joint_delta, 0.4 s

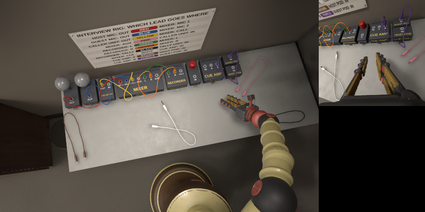R joints 26 5 50 86 67 42 81, 638 -100 140, 49 45 -74, 42 -87 -25, 28. Torso joints 200. Base. Camera 327 219 1294, 21 3 -98, 11 -99 -1

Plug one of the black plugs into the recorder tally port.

R546584375483200519739496 B500500500
